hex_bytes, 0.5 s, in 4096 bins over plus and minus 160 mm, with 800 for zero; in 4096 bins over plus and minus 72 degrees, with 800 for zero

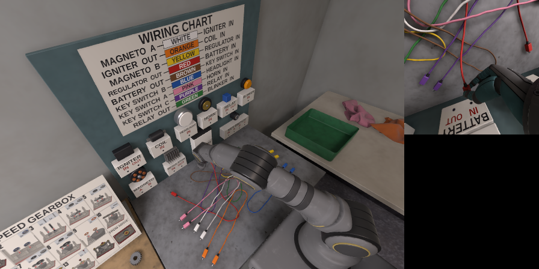R -39 728 588, 22 49 84, -45 82 -36, 0, tips 13 31 104, 13 51 105, 5 38 53. Base. Camera 800, -6 69 72, 100 8 0

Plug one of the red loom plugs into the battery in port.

800800800800800800FE47E774A85B7D08B4866800800800800800800
